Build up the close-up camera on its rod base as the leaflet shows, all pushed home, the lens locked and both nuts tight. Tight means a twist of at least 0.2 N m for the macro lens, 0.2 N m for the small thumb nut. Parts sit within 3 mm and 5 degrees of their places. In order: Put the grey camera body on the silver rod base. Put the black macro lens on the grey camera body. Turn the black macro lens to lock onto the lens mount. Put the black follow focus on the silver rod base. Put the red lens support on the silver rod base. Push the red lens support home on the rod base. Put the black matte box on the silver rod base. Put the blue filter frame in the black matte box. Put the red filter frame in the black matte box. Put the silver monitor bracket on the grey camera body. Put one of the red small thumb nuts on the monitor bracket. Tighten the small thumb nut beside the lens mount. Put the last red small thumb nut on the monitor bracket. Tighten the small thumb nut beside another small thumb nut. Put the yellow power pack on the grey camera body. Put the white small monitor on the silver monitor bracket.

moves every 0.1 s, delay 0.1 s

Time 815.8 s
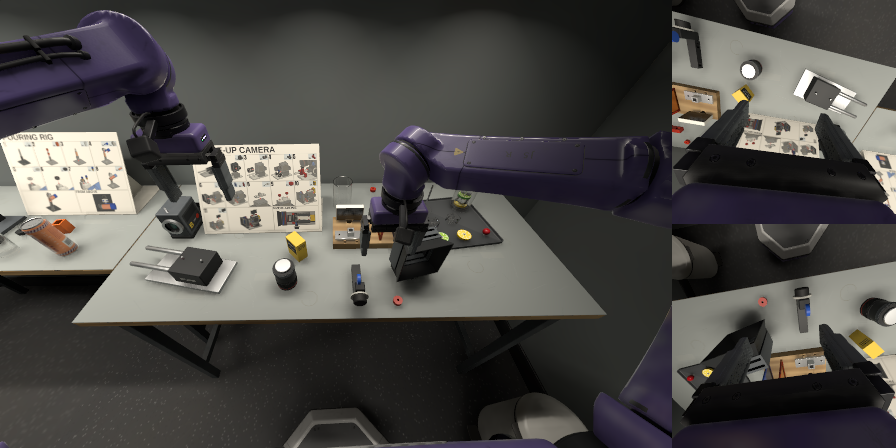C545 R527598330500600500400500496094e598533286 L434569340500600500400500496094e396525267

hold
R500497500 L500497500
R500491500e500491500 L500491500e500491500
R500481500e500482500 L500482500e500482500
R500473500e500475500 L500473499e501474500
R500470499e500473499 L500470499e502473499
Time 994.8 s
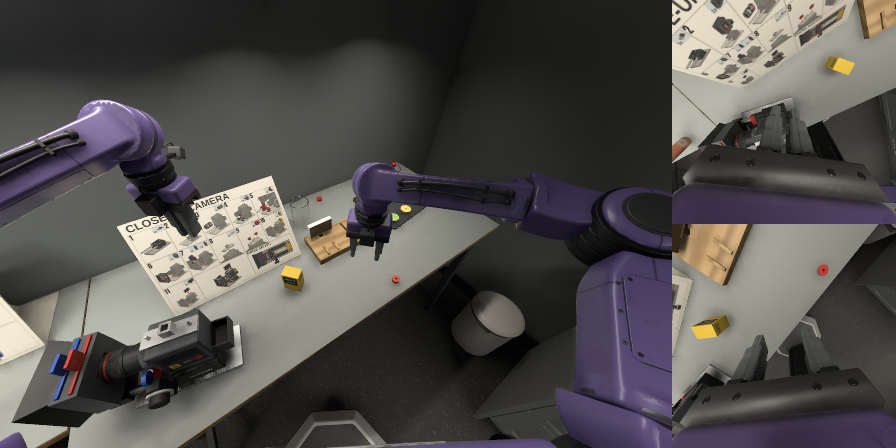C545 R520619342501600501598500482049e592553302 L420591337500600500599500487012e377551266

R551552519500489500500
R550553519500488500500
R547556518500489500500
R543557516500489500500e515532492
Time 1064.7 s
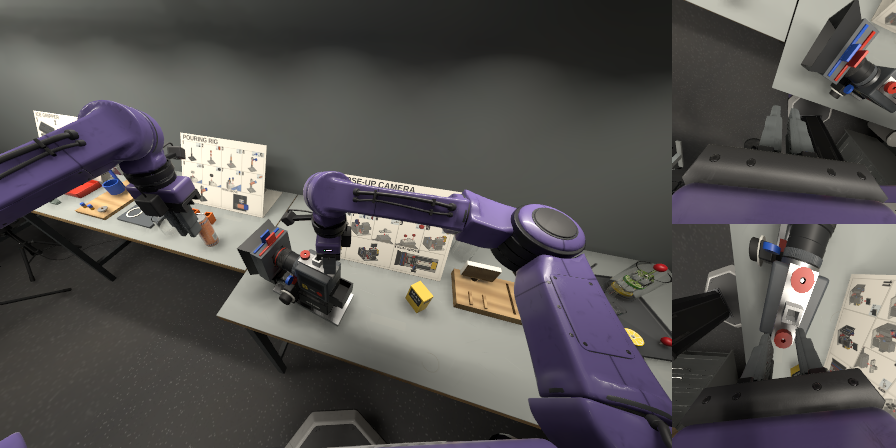C545 R496618333500600499504501600033e576567311 L420591337500600500599500487012e377551266

hold
hold
hold
R500500500500500500467
hold
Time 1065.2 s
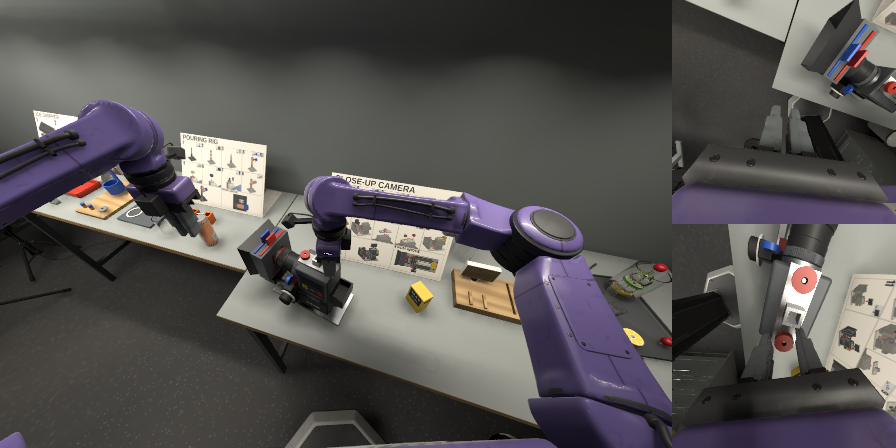C545 R496619333500600500504500600033e577568311 L420591337500600500599500487012e377551267

hold
hold
R500500500500502500500
R500500500500519500500
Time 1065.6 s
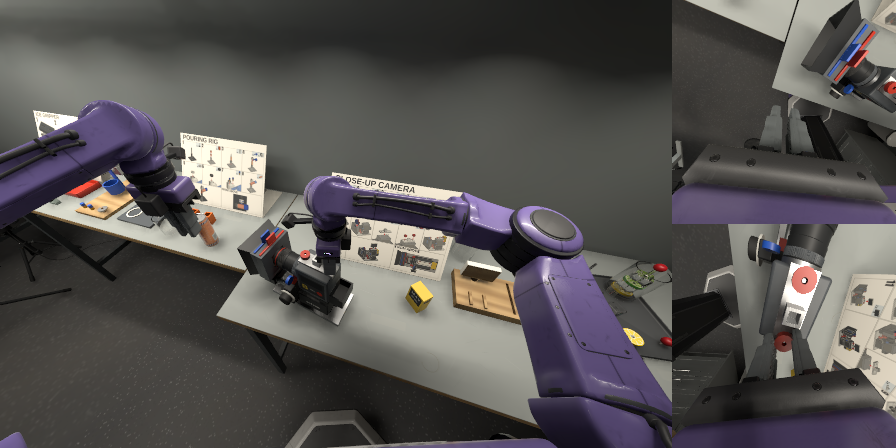C545 R496619333500600500504500600025e577568311 L420591337500600500599500487012e377551267

R500500500500542500500e500486498
R500500500500560500500
R500500500500567500500e498476496
R500500500500569500500
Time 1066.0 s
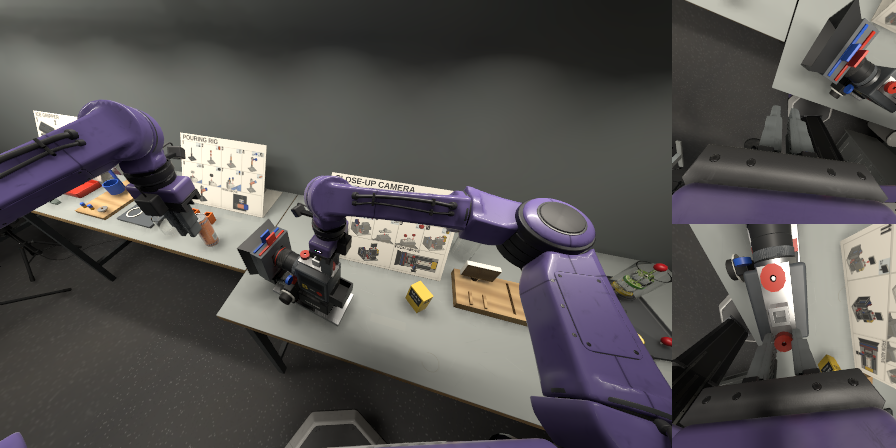C545 R496619333500600500554500584025e577564311 L420591337500600500599500487012e377551267

R500500500500569500500e496476495
R500500500500569500500
R500500500500569500500
R500500500500569500500e492474492
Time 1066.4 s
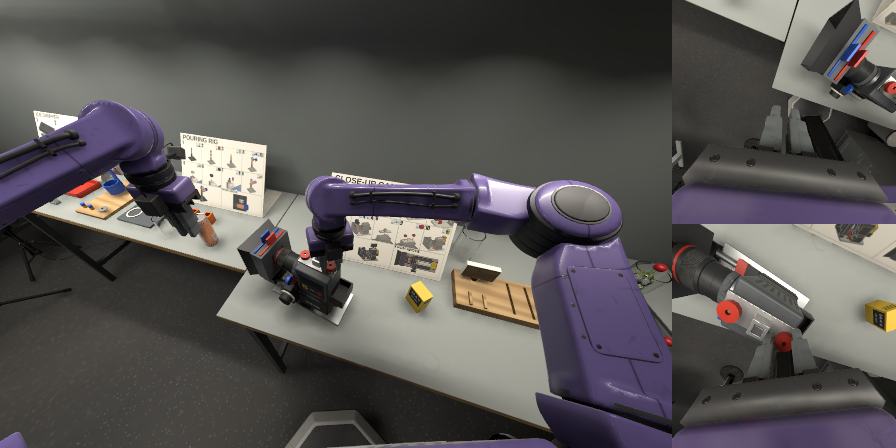C545 R496619333500600500599500514025e575555309 L420591337500600500599500487012e376551267

R500500500500568500500
R500500500500568500500e490476491
R500500500500568500500
R500500500500569500500e487475489
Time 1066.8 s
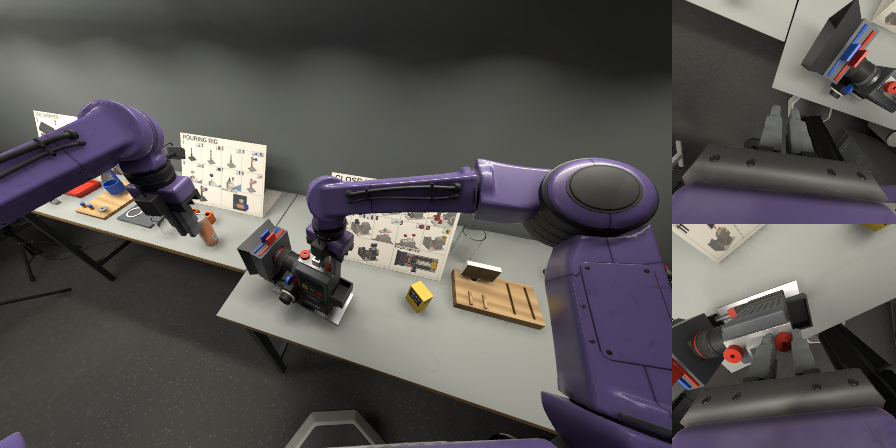C545 R496619333500600500575500434025e573545305 L420591337500600500599500487012e377551267

R500500500500569500500
R500500500500569500500
R499500500500568499500e481476485
R499500500499568499500
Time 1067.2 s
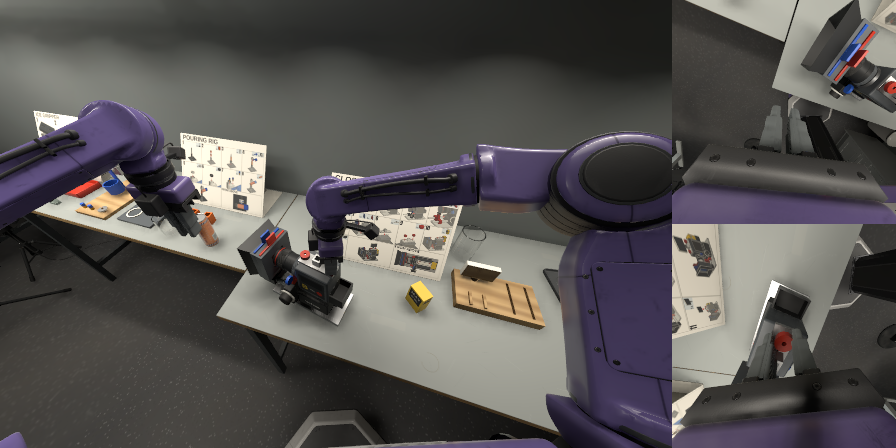C545 R496619333500600500498500400025e568535301 L420591337500600500599500487012e376551267

R499500500500569500500
R500500500500569500500e478478482
R500500500500569500500
R500500500500568500500
